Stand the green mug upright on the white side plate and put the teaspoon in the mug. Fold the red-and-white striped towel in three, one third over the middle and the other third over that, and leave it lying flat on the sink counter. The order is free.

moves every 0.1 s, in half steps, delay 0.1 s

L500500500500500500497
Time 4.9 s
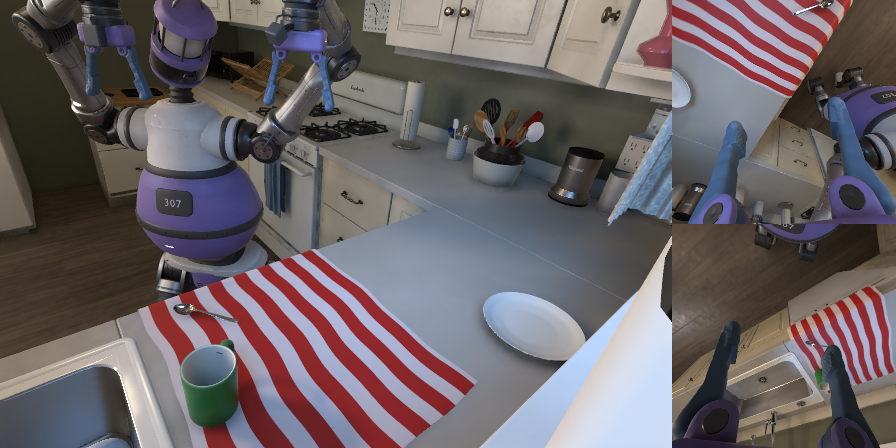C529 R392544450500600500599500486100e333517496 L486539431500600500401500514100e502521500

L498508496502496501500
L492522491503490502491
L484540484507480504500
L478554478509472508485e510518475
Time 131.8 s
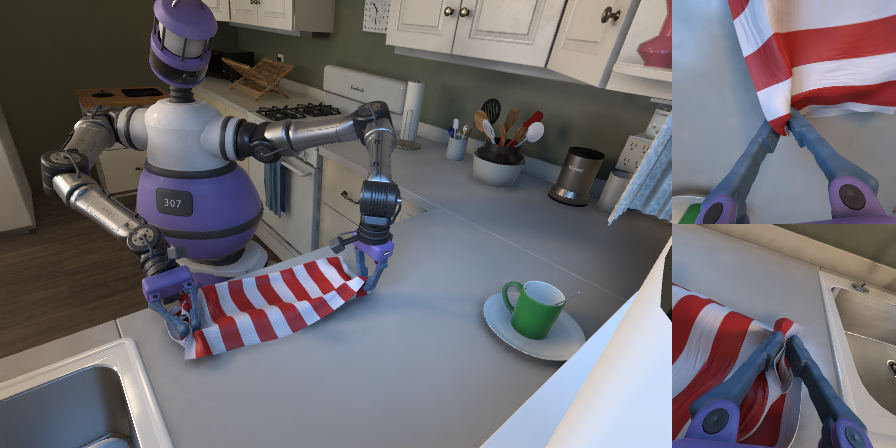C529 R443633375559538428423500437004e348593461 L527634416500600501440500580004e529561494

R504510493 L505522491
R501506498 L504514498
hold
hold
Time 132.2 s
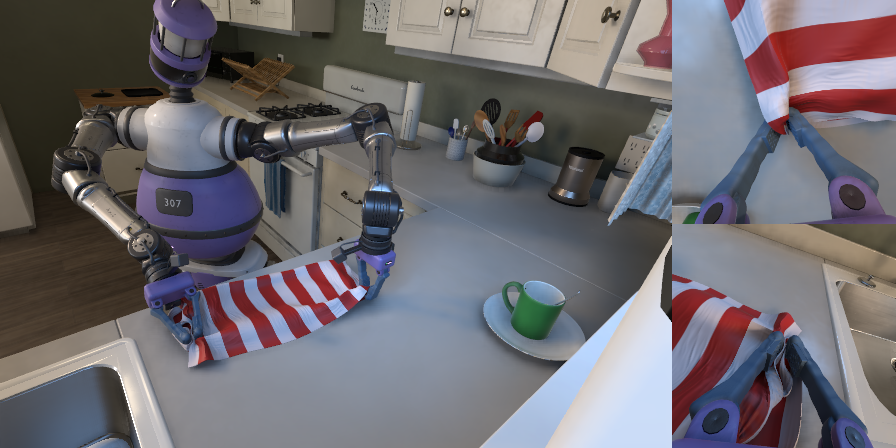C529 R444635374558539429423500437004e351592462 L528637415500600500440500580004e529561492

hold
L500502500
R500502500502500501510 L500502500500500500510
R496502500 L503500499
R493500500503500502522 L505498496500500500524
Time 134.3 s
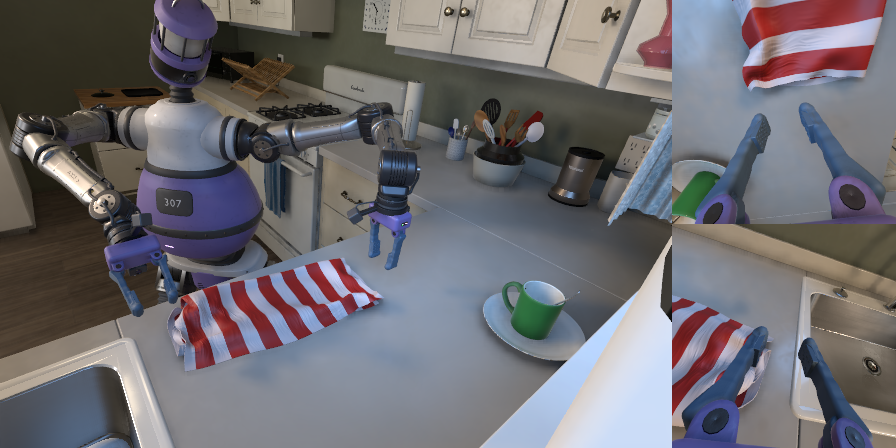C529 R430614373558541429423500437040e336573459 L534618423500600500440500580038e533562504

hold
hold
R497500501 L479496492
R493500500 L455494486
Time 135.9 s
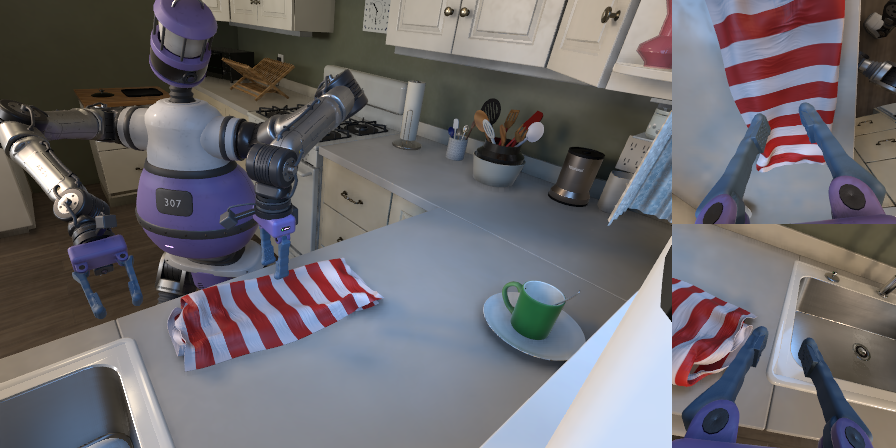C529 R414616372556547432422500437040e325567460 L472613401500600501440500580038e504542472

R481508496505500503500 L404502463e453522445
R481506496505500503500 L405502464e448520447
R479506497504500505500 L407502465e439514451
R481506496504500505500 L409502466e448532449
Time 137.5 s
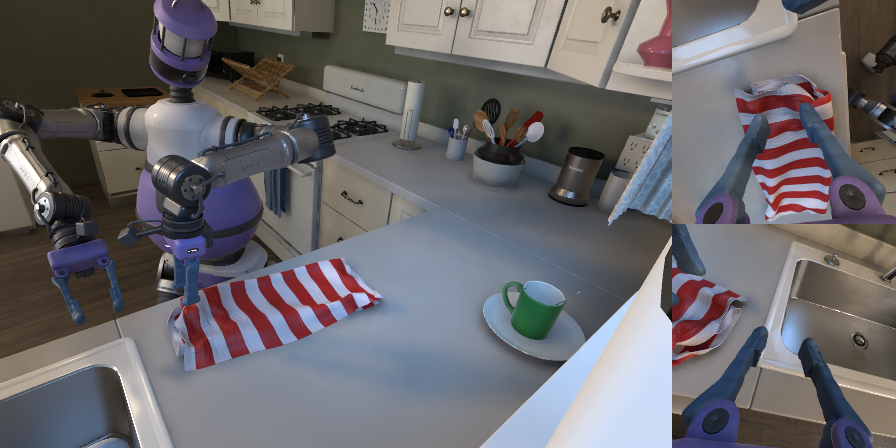C529 R407619371553554435423500437040e323566461 L440617382487599491440499580038e493561453

L514518455479500527500e532506516
L514522455479500527500e528510512
L513528454480500526500e520510509
L511550458485500519500e503508499
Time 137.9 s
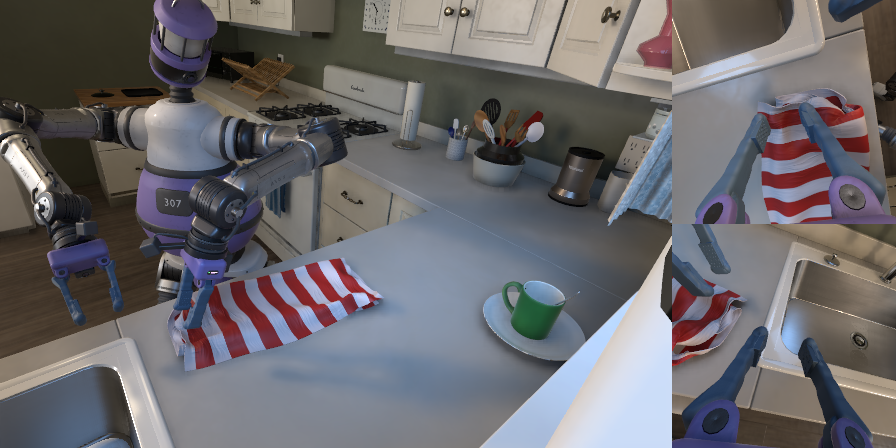C529 R407619371553554435423500437040e322566461 L443622372468592476440500580038e498563455

L509566464490500513500e484500491
L506560478e478496490
L502540492e485498494
L500526500497498501500e492494498
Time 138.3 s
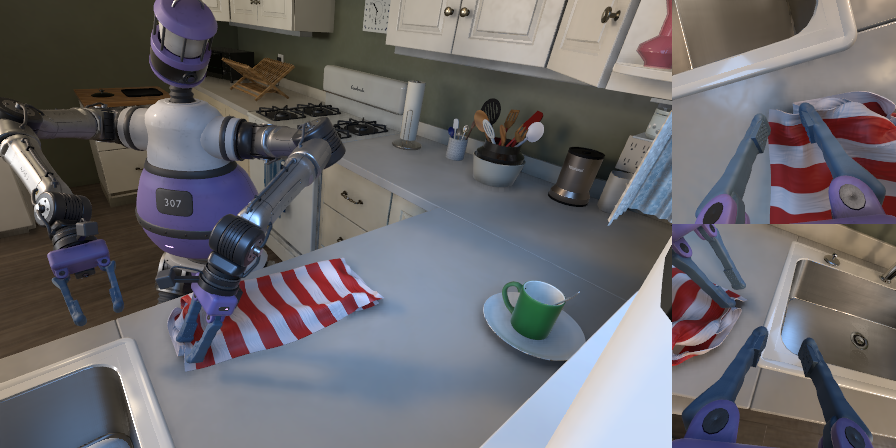C529 R407619371553554435423500437040e323566460 L444635367462588472440500580038e495563453

L499518502e495496497
L500510500500500500500
hold
hold
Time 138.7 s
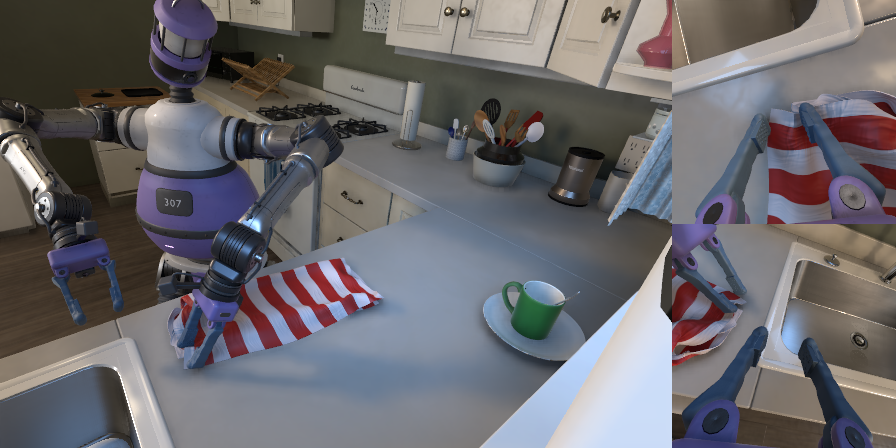C529 R407618371553554435423500437040e323566460 L444636367462588472440500580038e494563453

L502506501501500498494
hold
L500506500
hold
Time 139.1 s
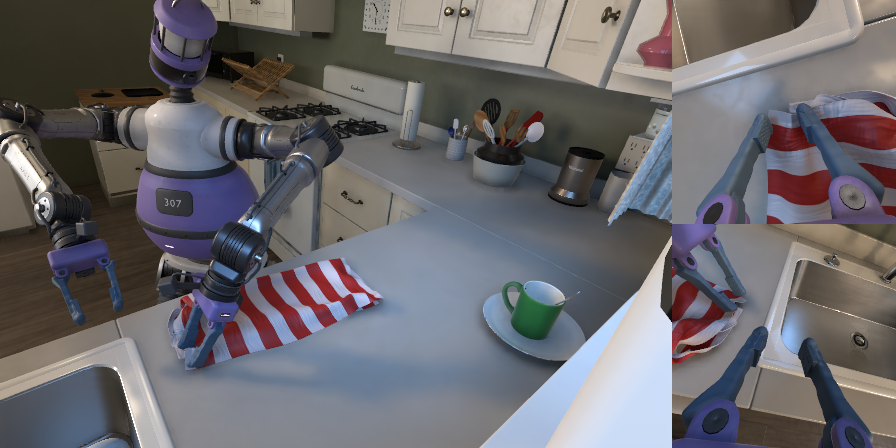C529 R407619371553554435423500437040e323566460 L444636367462588472440500580033e494562453

L501506498500500500490
hold
L504506498501500498490
L504506498e492496498
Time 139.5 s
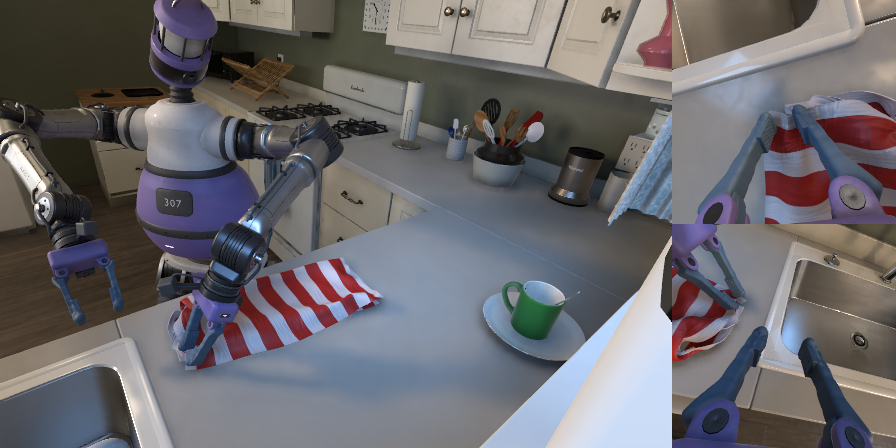C529 R407619371553554435423500437040e323566460 L444636366462588472440500580012e494563452

L502506497500500500494e494496499
L502506497e495500497
L502506497e495500497
L502506497
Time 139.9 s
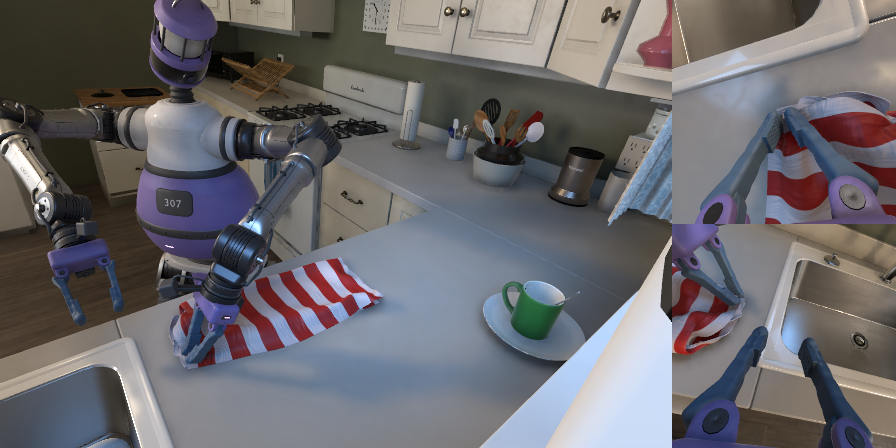C529 R407618371553554435423500437040e323566461 L445637365462588472440500580004e493562452

L500508496
hold
hold
hold
L501500503
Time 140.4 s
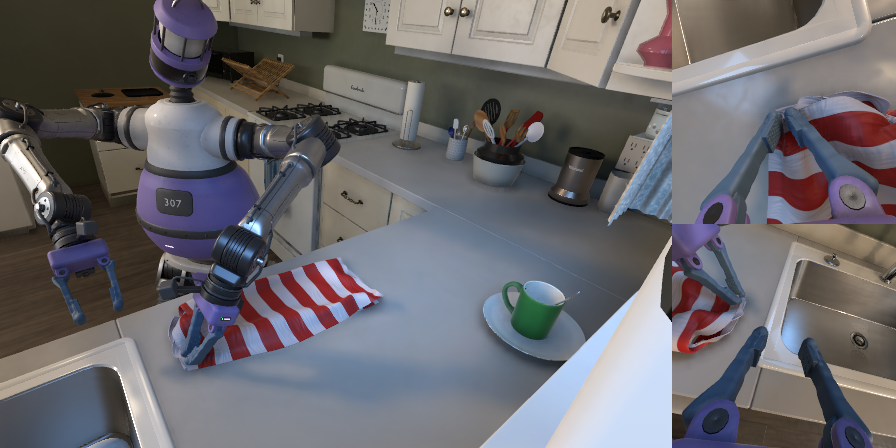C529 R407618371553554435423500437040e323566460 L445637365462588472440500580004e492562452

L500490504
L499474506e509492508
L496458511e514484512
L493448519
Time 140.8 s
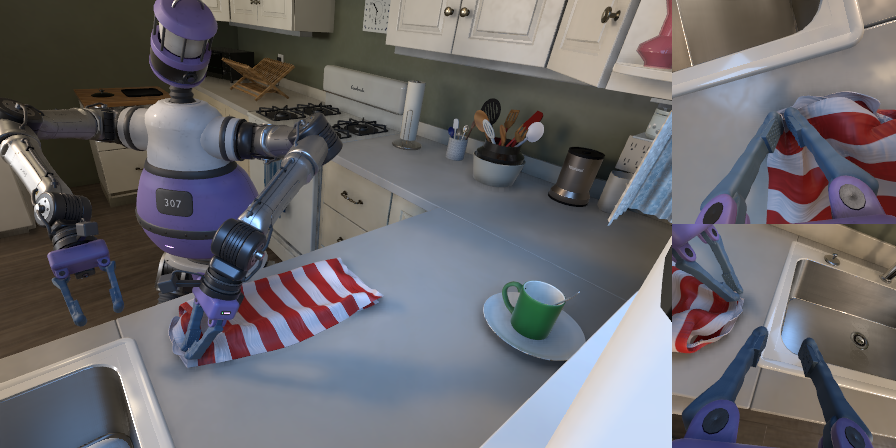C529 R407619371553554435423500437040e323566460 L445631367462588472440500580004e494560454

L492444526
L494454522
L495468516
L498486508
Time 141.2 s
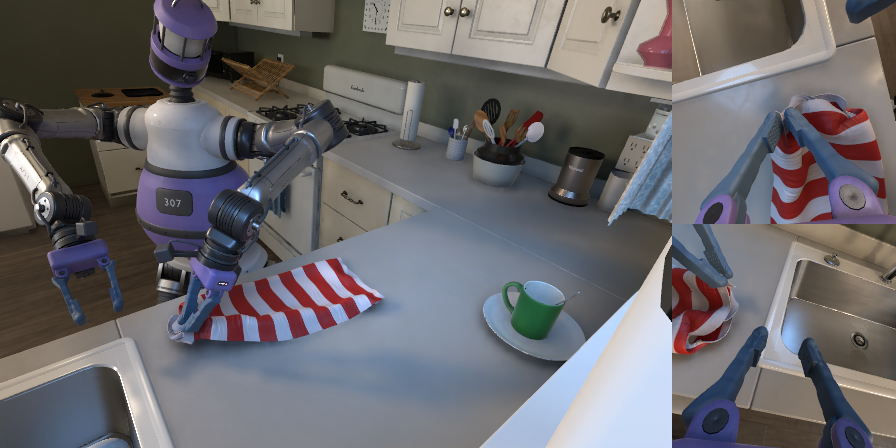C529 R407619371553554435423500437040e323566460 L443621371462588472440500580004e496554458

L499496502
hold
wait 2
L502510492500496500500
L506522482500490500500
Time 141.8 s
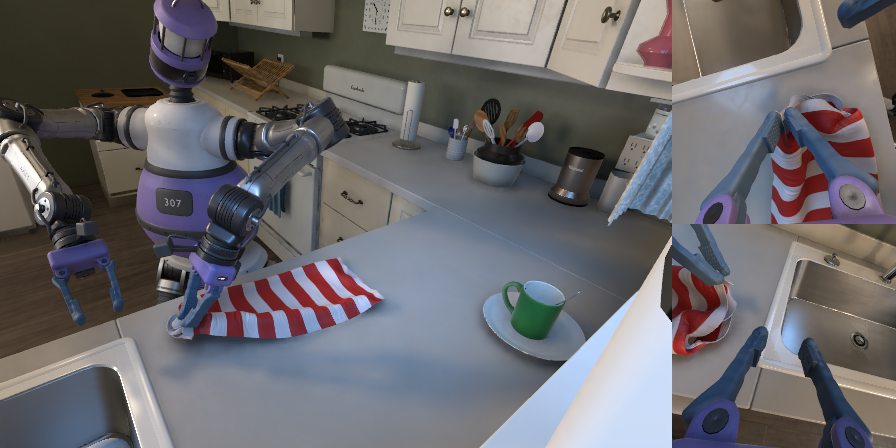C529 R407619371553554435423500437040e323566460 L443621371462588472440500580004e496554457

L510534471500484500500
L511542465500480500500
L511546469500482500500
L509546477498486499497
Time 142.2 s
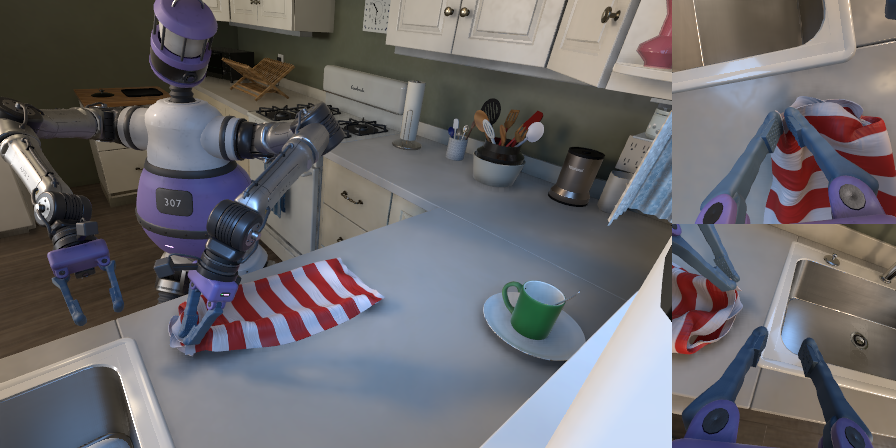C529 R407619371553554435423500437040e323566460 L445629365466588468430499572004e493558453

L506540485
L502532492500498500512
L502520497
hold
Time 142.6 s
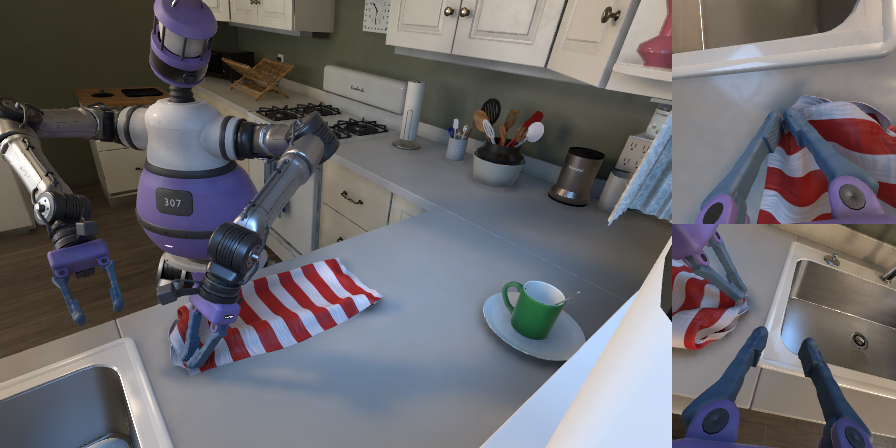C529 R407618371553554435423500437040e323566460 L446636362468588466427500568006e491561451

hold
L499510502500500500514
hold
L501510503
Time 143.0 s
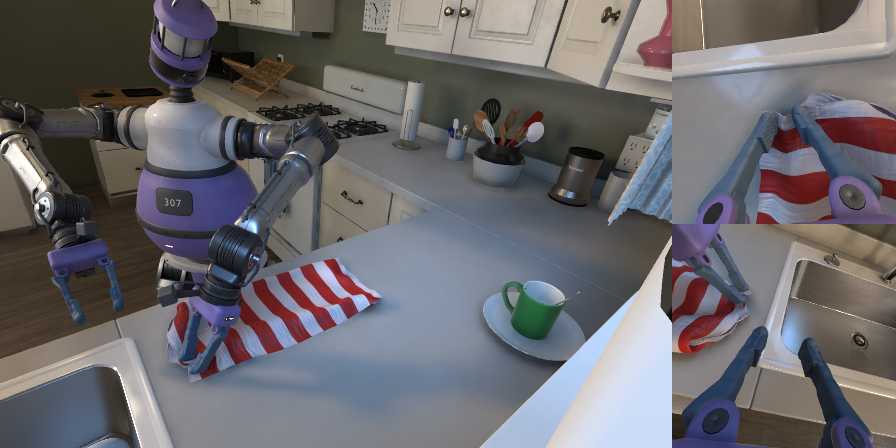C529 R407618371553554435423500437040e323566460 L446636362467588465427500568030e492561452

hold
L502510501501502498514
hold
hold
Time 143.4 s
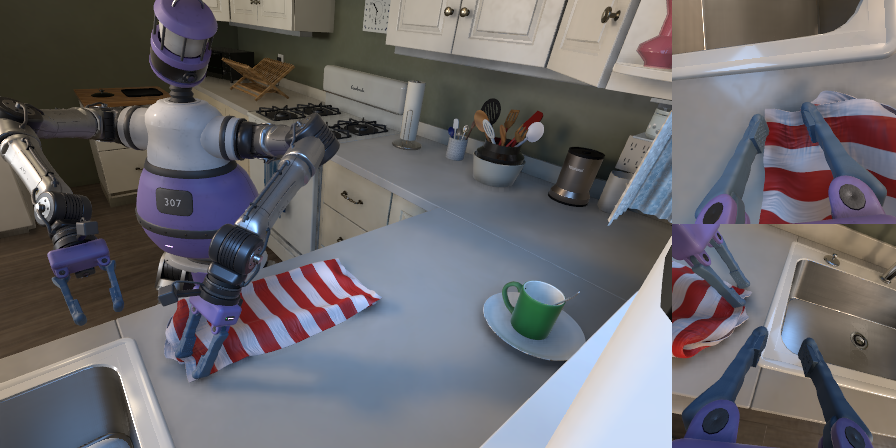C529 R407619371553554435423500437040e323566460 L447636362467588465427500569044e492562452

hold
L501512503501500498514
hold
L500510500
hold
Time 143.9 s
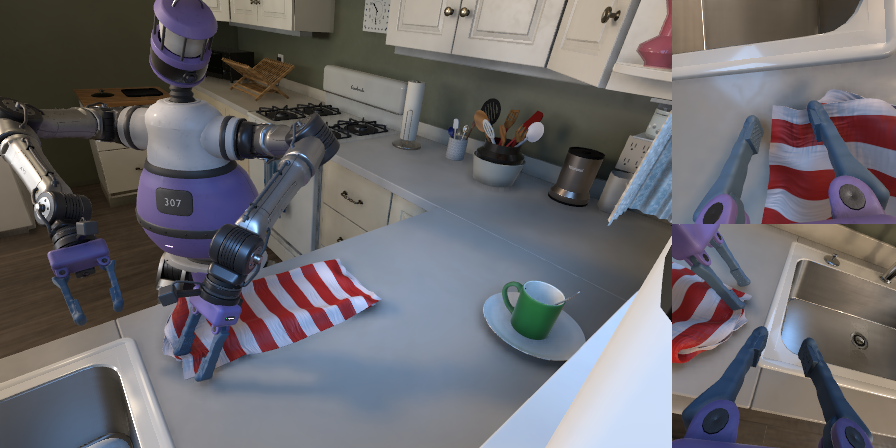C529 R407618371553554435423500437040e323566460 L447636362467588465427500568057e492562451

L502510501501500498514
hold
hold
hold
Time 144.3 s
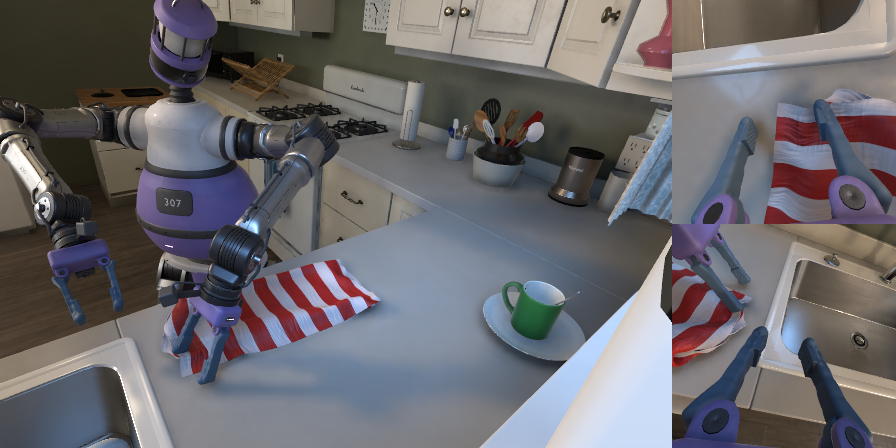C529 R407618371553554435423500437040e323566460 L447636361467588466427499568071e492562451

L500510500501500498513
hold
hold
hold
L502506501499500497514
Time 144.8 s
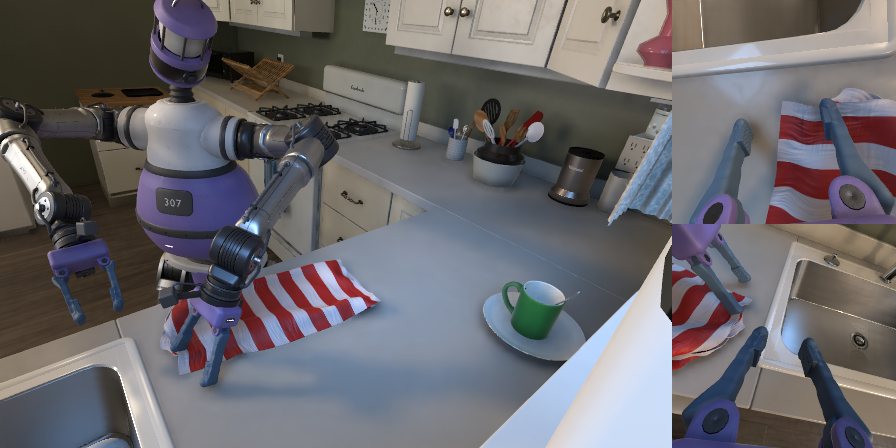C529 R407618371553554435423500437040e323566460 L447636361467588466427499568084e491562451

hold
hold
L500504500
hold
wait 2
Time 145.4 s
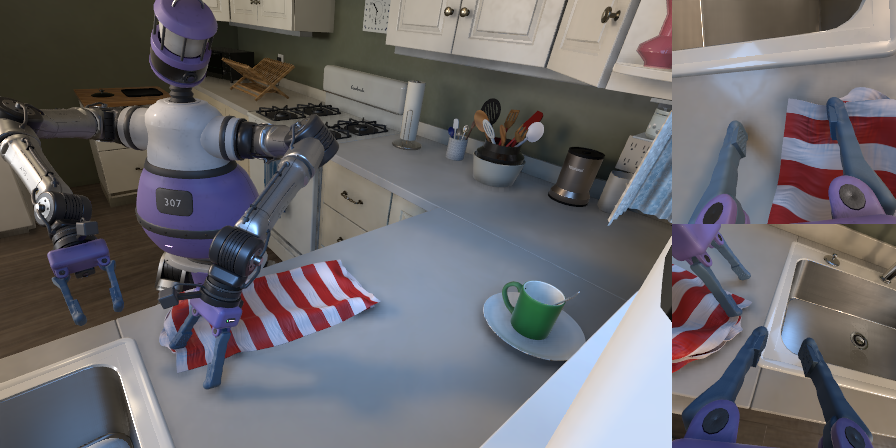C529 R407619371553554435423500437040e323566460 L447637361468588466427500568098e491562451

L501504498
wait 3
L503504499
hold
L502504497
hold
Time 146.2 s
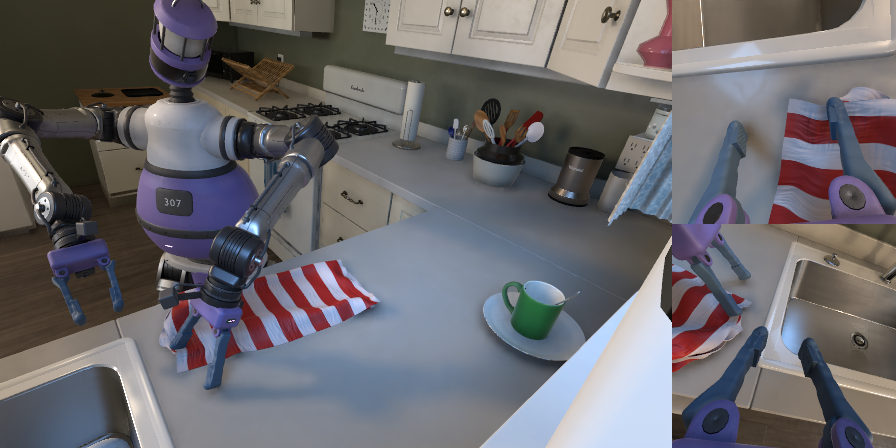C529 R407619371553554435423500437040e323566460 L447637361468588466427499568099e491562451

L503504499
L503502499
Le496496500
hold
L504502498
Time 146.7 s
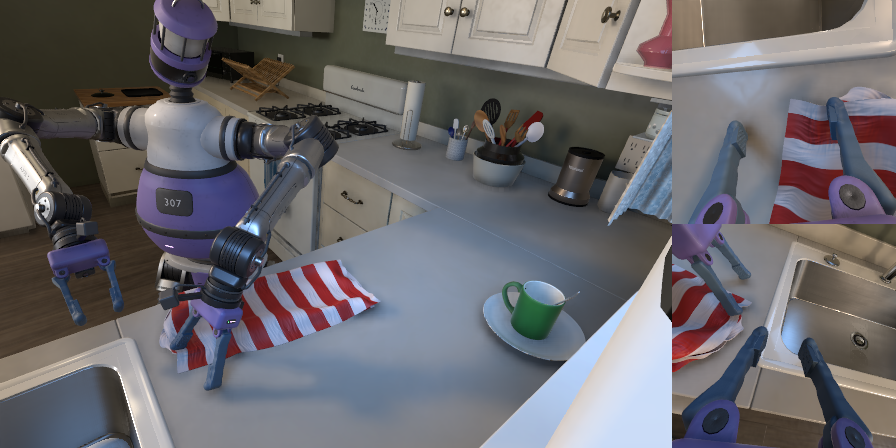C529 R407619371553554435423500437040e323566461 L448637361468588466427499568099e491562451

hold
hold
hold
L501502498
hold
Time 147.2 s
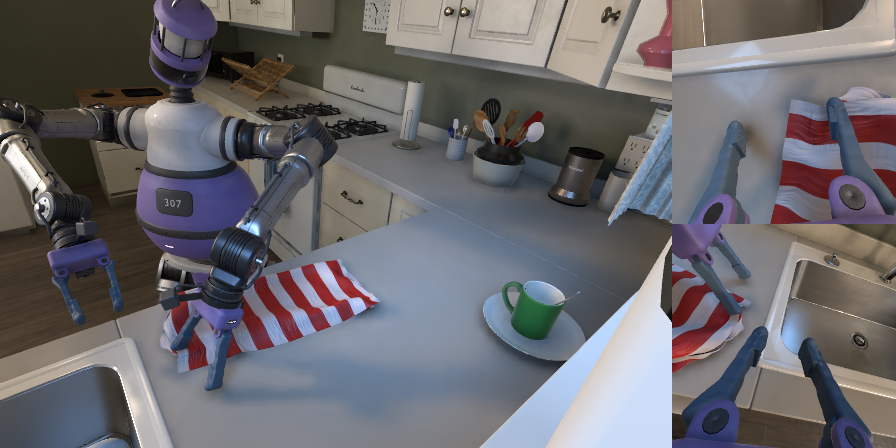C529 R407619371553554435423500437040e323566461 L448637360468588466427500568098e491562451

L501502498
hold
L503502499e496494500
hold
L501502498
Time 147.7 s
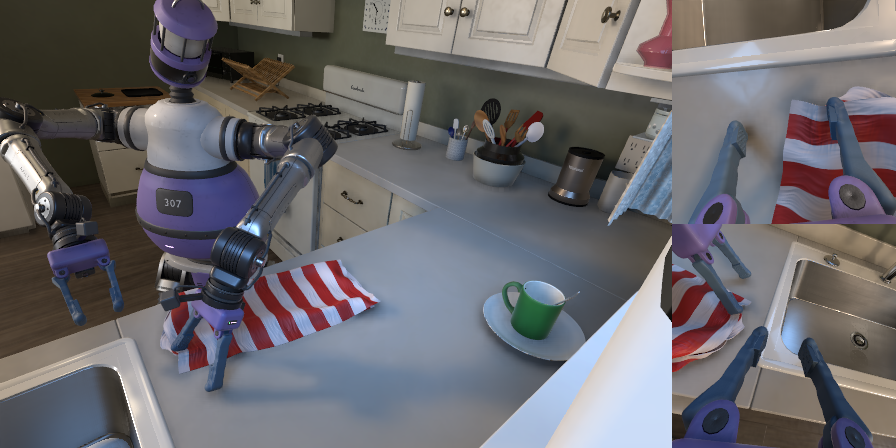C529 R407619371553554435423500437040e322566461 L448637360468588466427500568098e490562451

L501502498
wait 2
L503502499
hold
L502502497
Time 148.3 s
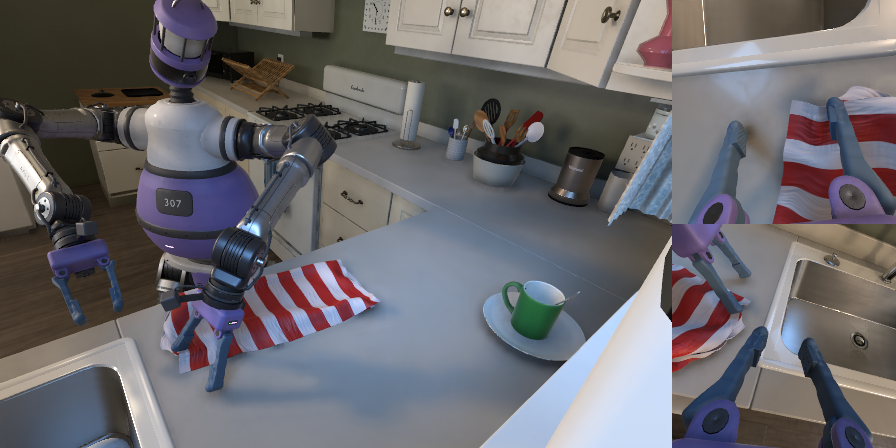C529 R407619371553554435423500437040e323566461 L449637360468588466427500568098e490562451

hold
hold
L501500498
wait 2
L501502498
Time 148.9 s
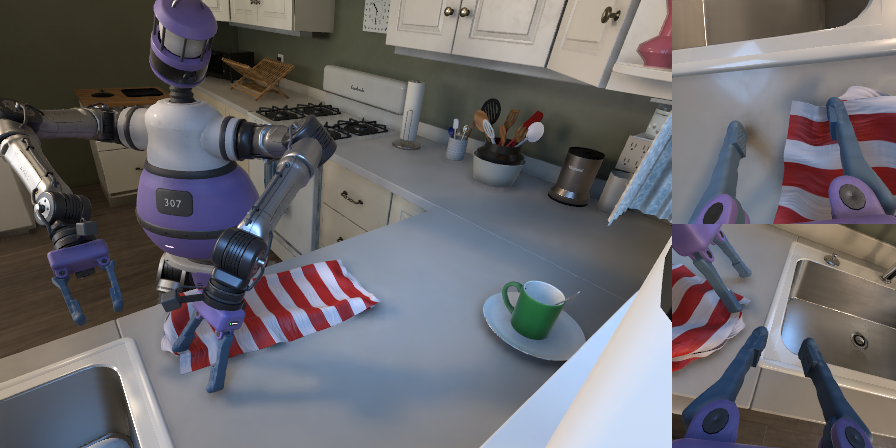C529 R407619371553554435423500437040e323566461 L449637360468588466427500568098e490562451

hold
L502500497e496496500
Le496496500
hold
hold
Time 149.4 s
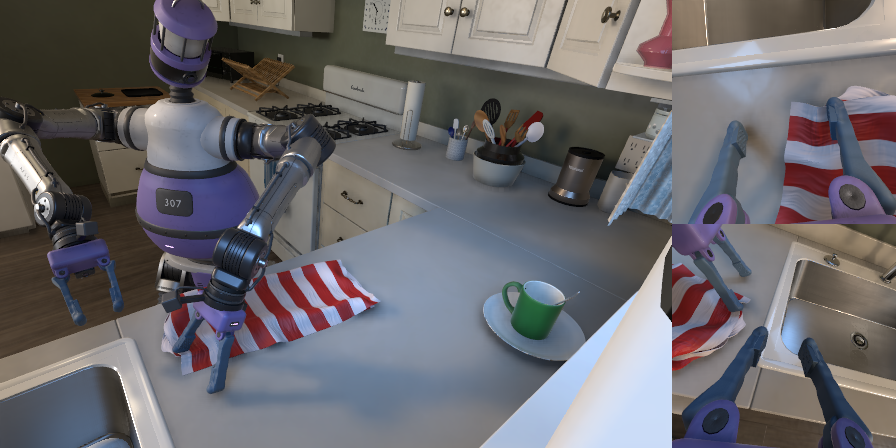C529 R407619371553554435423500437040e323566461 L449636359468588466427500568098e489562450

L501500498
L501496498
L500488500
L500480500
L500478500
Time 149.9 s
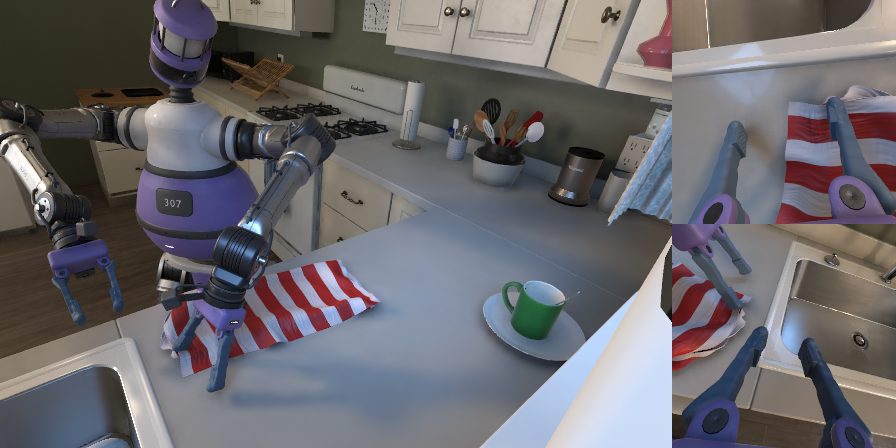C529 R407619371553554435423500437040e323566460 L450634359468588466427500568098e490561451

L500476500e509498505
L500476500
L502480501
L500482500
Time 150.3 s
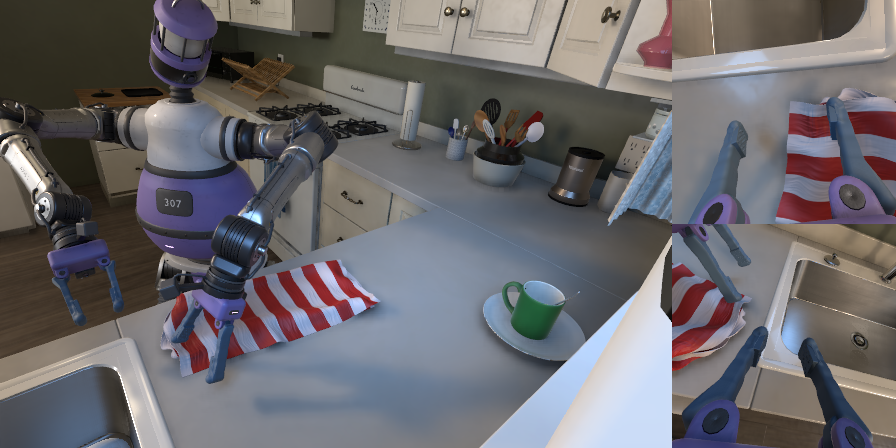C529 R407619371553554435423500437040e323566461 L450629359468588466427500568098e491560452

L500488500
L501494498
hold
L498500499
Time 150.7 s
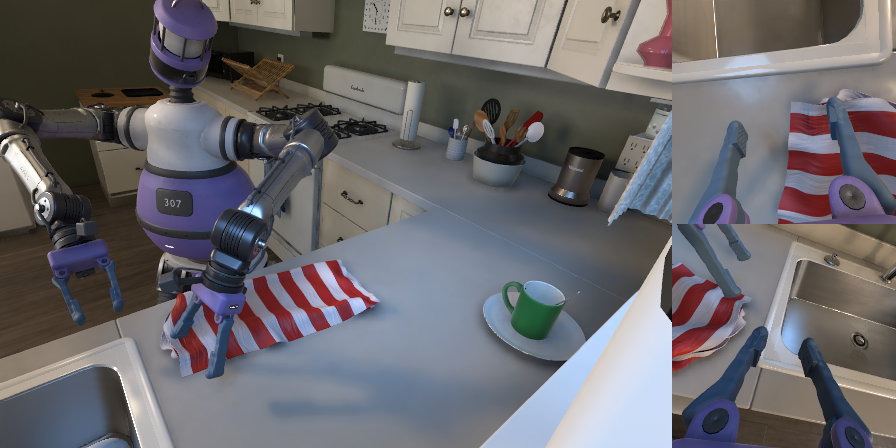C529 R407619371553554435423500437040e323566461 L450627359468588466427500568098e491559452

hold
hold
hold
L502500501499494502500
L501502503499486502491e508494507
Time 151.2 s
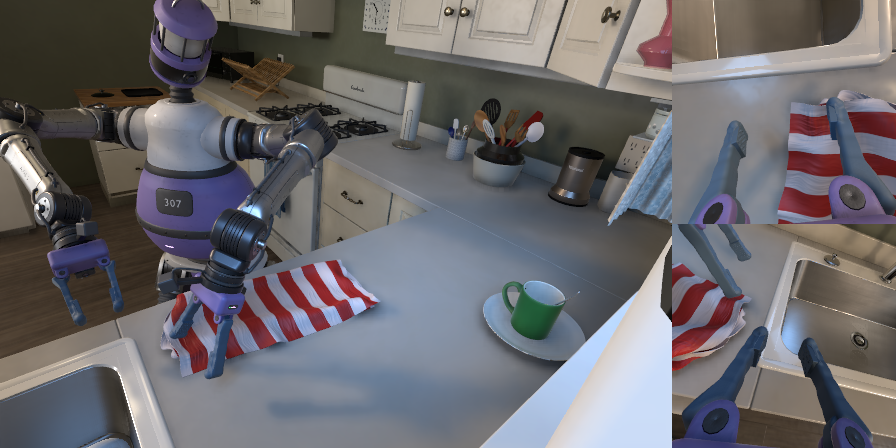C529 R407619371553554435423500437040e323566461 L450627359468588465426500567098e491559452

L502500504500476500500
L501500503498468499484e502482508
L501500503497464501500
L502500504497464501492
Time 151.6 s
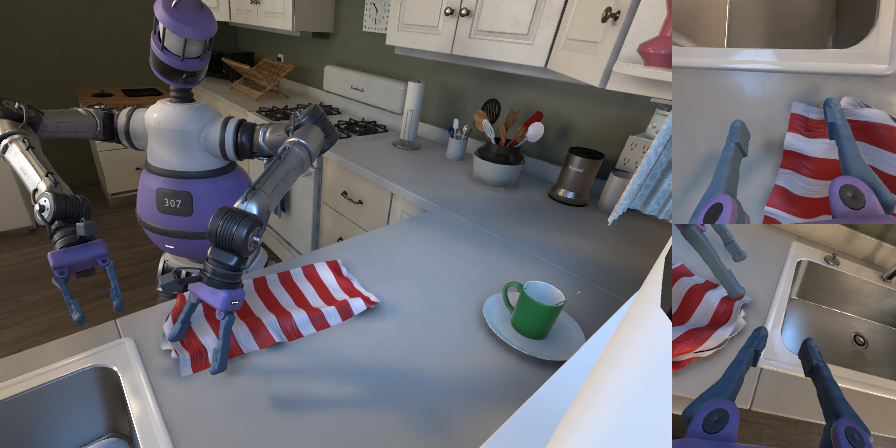C529 R407619371553554435423500437040e322566460 L450628360476588459414500552082e491555454

L502502504498464499500e488480505
L501502503500464500493e496496502
L502502504499464502500e500500500
L502500504497464501492e498500499
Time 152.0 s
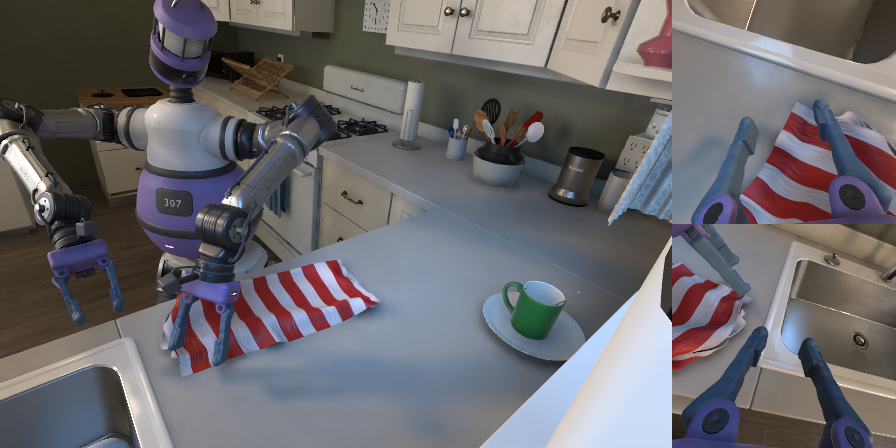C529 R407619371553554435423500437040e323566461 L450628360489587452403501523068e490552455

L502500504497464501500e498504496
L502502504499464502493e499508495
L502502504500464500500e498512492
L501504505498464499494e496516491
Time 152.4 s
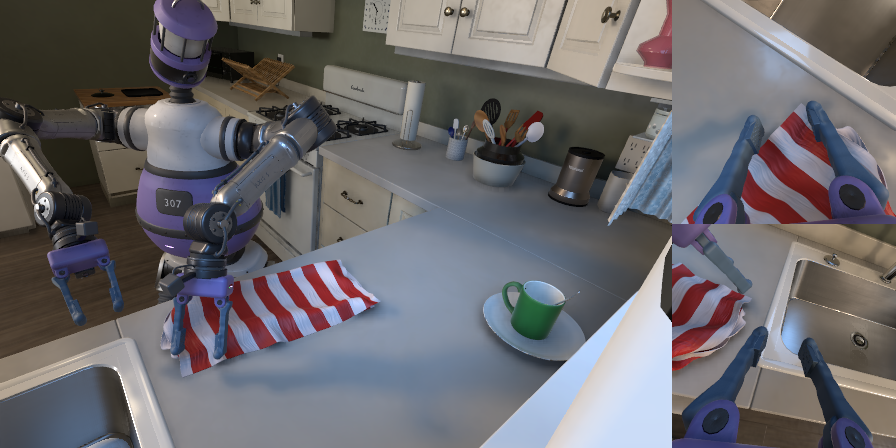C529 R407619371553554435423500437040e322566461 L451628361502587450400500496053e489554454

L501510505497464501500e496518491
L501520505497470501500e497524489
L500530504500482500500e497524489
L498538503e498520492
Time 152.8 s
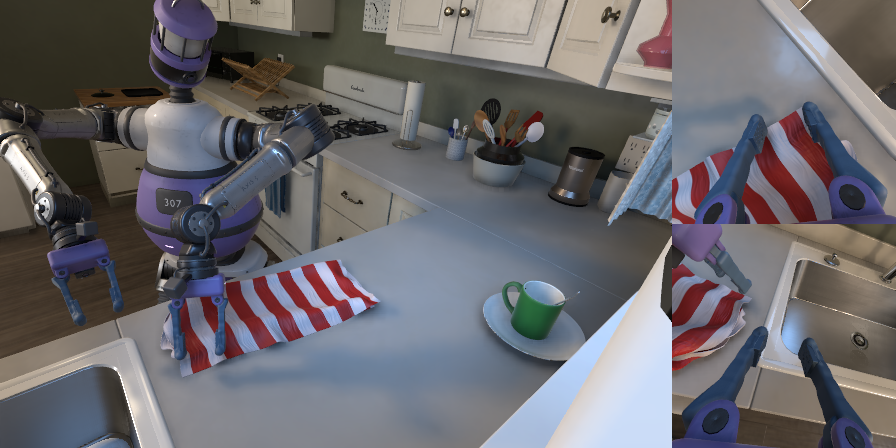C529 R407619371553554435423500437040e323566460 L451631362513586450403500476047e488559451

L499530502e499514495
R500500500 L499520502e501508498
L499510502
L499504502500500500500
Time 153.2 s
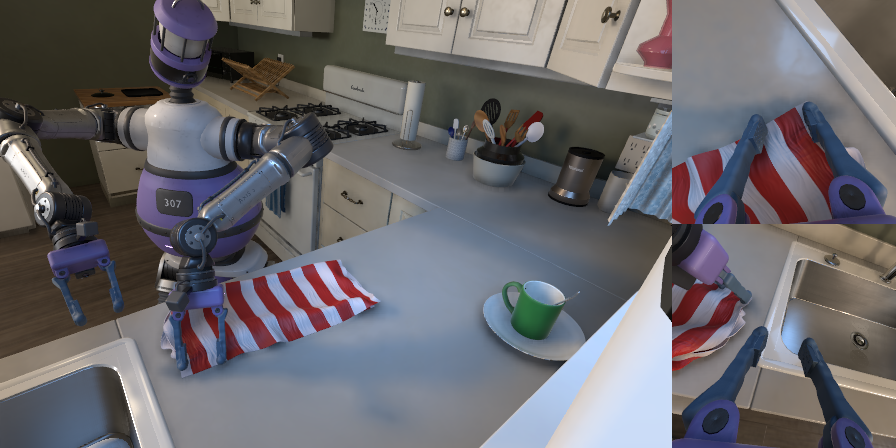C529 R407618371553554435423500437040e323566461 L451636363513586450403500474047e488561450

hold
L500506500500500500494
hold
L502504501500500500494
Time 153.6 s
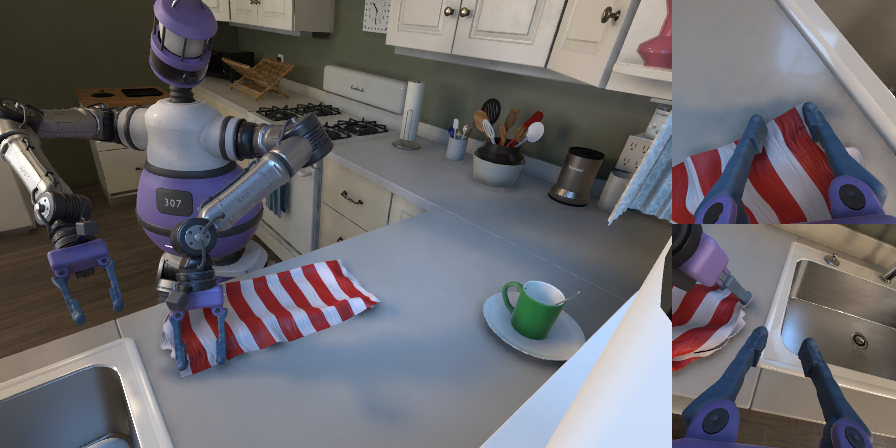C529 R407618371553554435423500437040e323566460 L451636363513585450403500474041e488561450

hold
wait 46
L500506500502500501490
hold
hold
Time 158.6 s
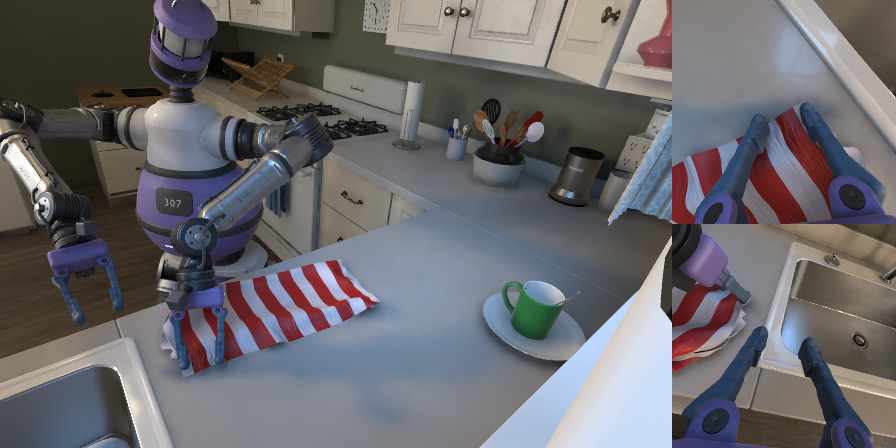C529 R407618371553554435423500437040e323566460 L451636363513586450403500474039e488561450

hold
L501504498500500500497
hold
hold
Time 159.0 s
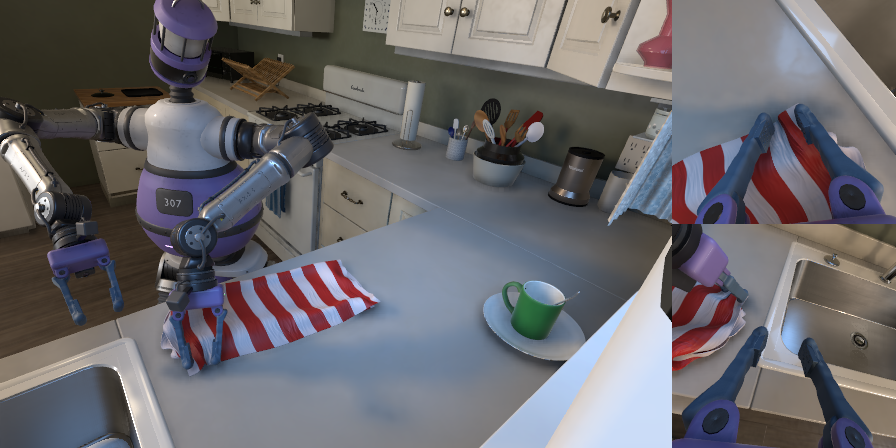C529 R407618371553554435423500437040e323566460 L451637363513586450403500474028e488561450

L502504501
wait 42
L500504500500500500490
hold
hold
hold
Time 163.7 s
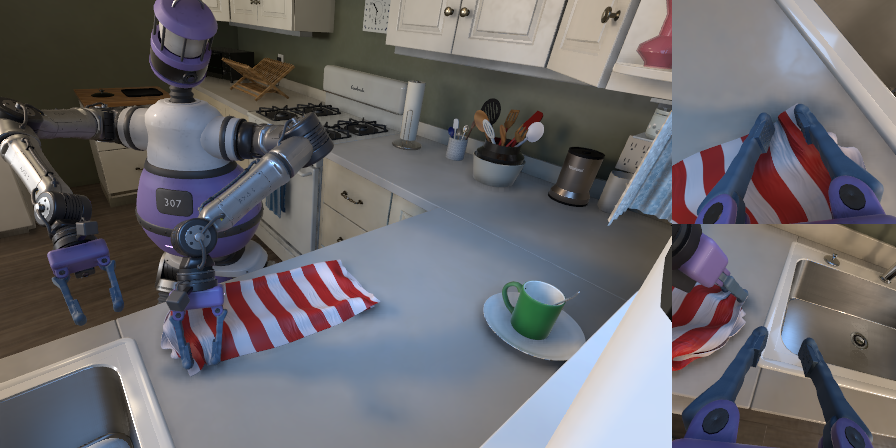C529 R407619371553554435423500437040e323566460 L451637363513585450403500474018e488561450

L503504499
hold
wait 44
L500504500503500499491
hold
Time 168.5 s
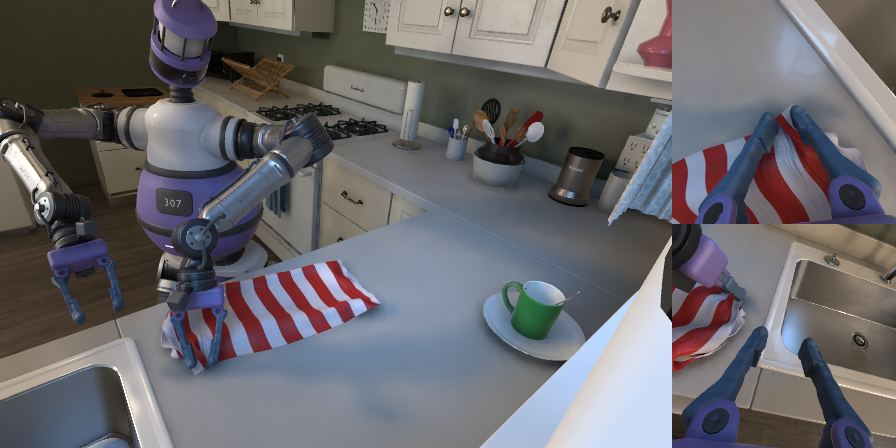C529 R407618371553554435423500437040e323566460 L451637363513586450403500474017e488561450

L501504498500500500500
L503504499
L502502501500500500497
hold
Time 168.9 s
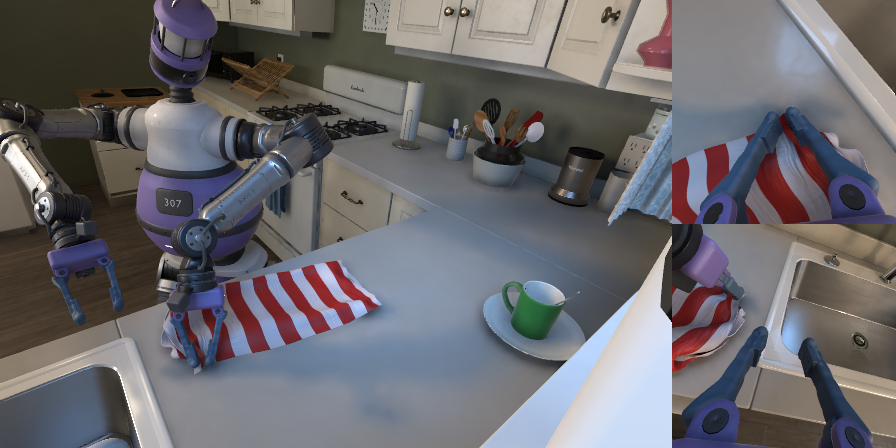C529 R407618371553554435423500437040e323566460 L451637363513586450403500474002e488561450

L501502498
hold
hold
L501504498
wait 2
L499494502
L498480503
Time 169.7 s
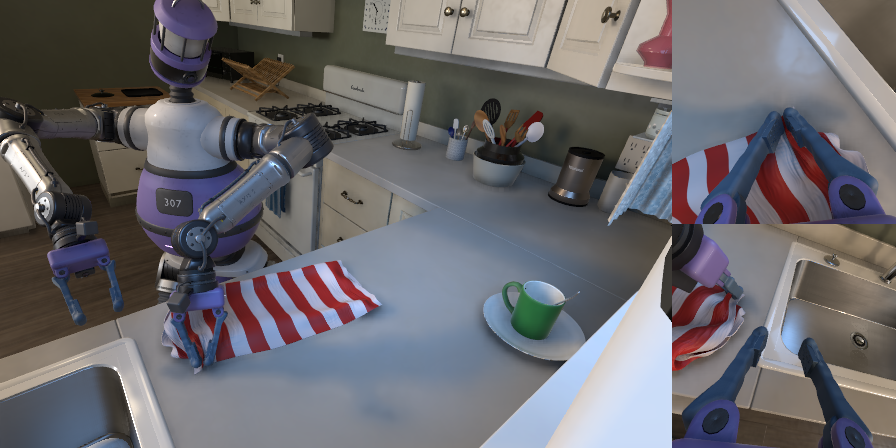C529 R407619371553554435423500437040e323566460 L451637363513586450403500474002e488561450

L498460508
L498446515
L499438522
L498438527
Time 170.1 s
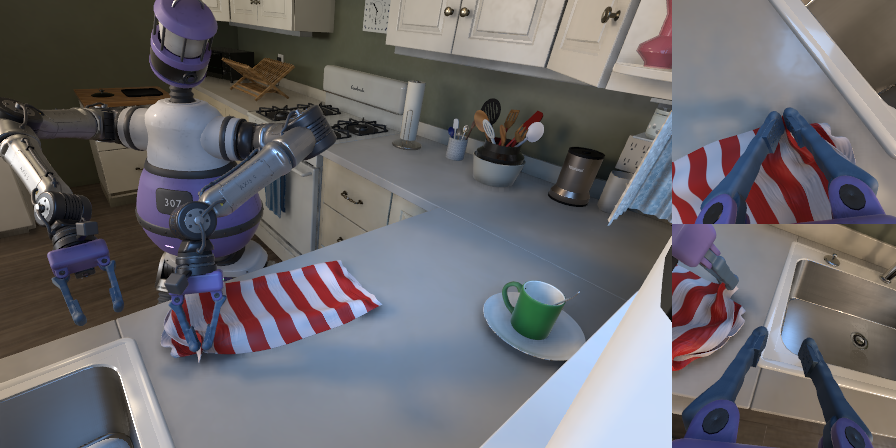C529 R407619371553554435423500437040e323566460 L451626366513586450403500474002e491555454

L497436533
L497436542
L498438547
L499440550
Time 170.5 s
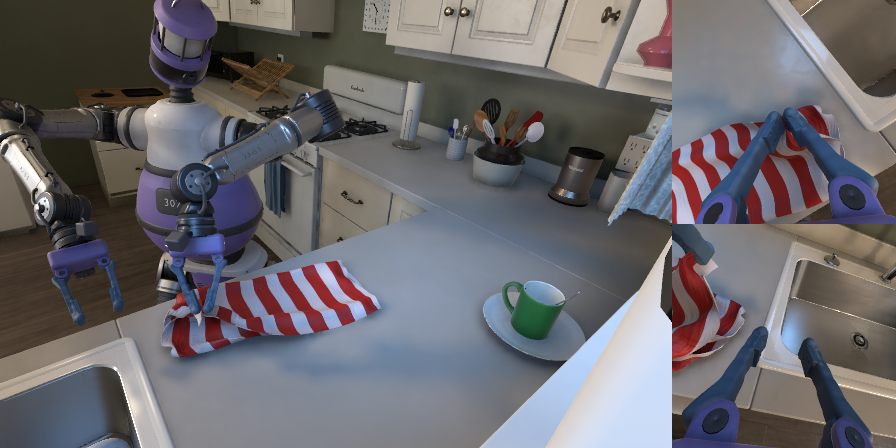C529 R407619371553554435423500437040e322566460 L450610376513586450403500475002e495547461

L499444553
L500448556
L502454557
L500458556
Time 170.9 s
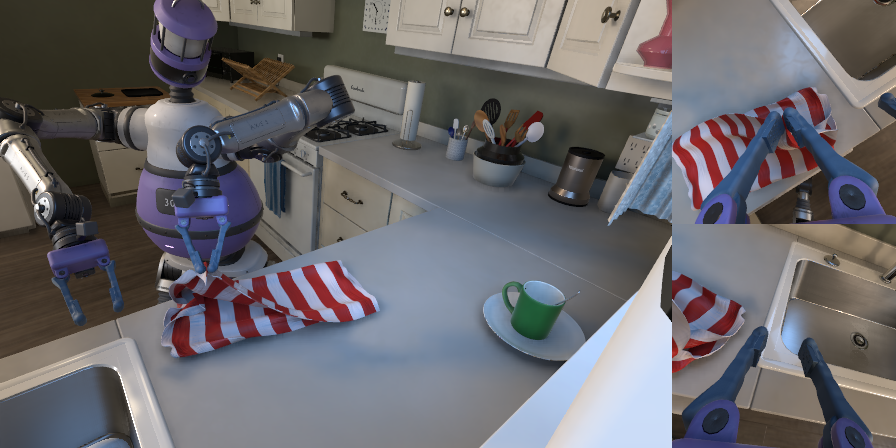C529 R407619371553554435423500437040e322566461 L450600387513586450403500475002e501542469

L500468544e519492523
L501480531
L501492514
hold
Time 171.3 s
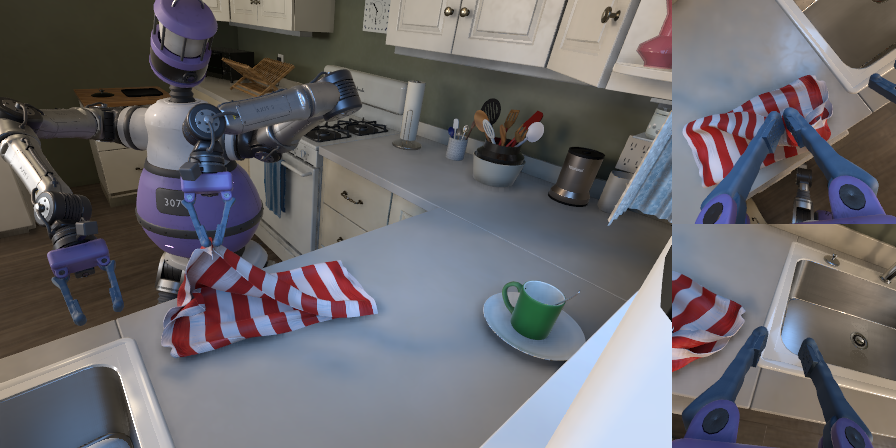C529 R407619371553554435423500437040e323566460 L450595395513586450403500474002e504540473

hold
hold
hold
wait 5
R508498507502498501500 L499502509
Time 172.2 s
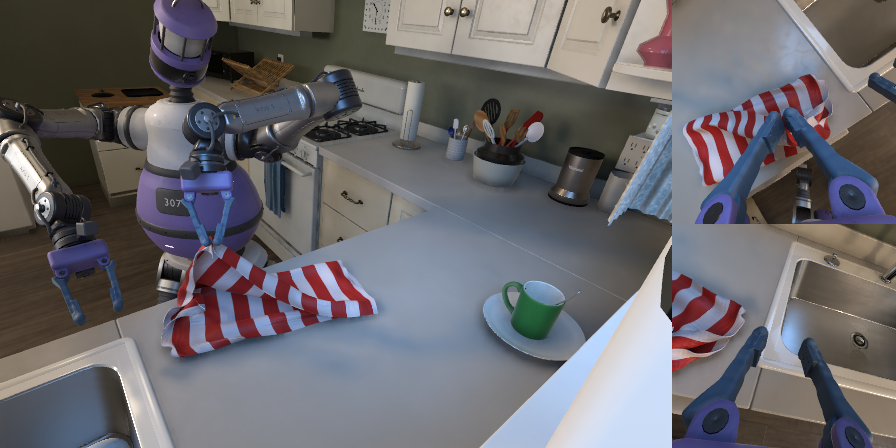C529 R407619371553554435423500437040e323566460 L450595394513586450403500474002e504540473

R517496514504496505500 L500504521
R528494523508494507500 L500506537
R538492531509494508500 L499508550
R541494533511492509500 L498508555
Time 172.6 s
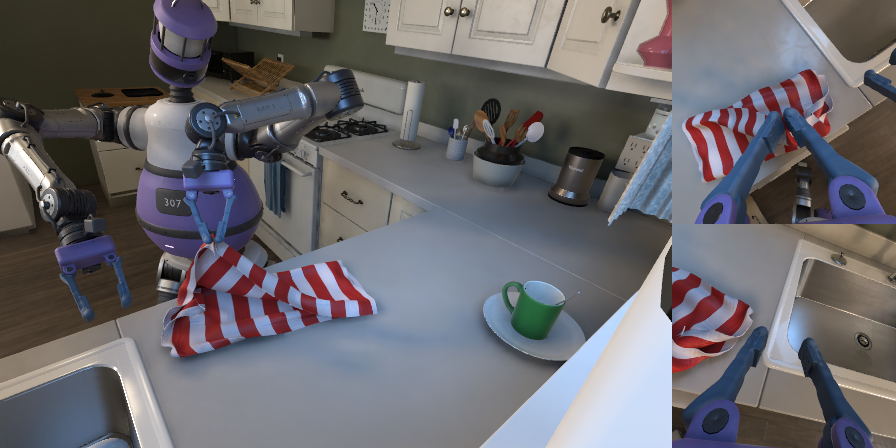C529 R412618375554558439425500434040e325566460 L450597400513586450403500474002e507540476

R543494534510490510497e527496502 L501512554
R544500535510490510500e531498502 L503518550
R546504536510488510496e535502499 L503522550
R547508534512488511500 L506526550
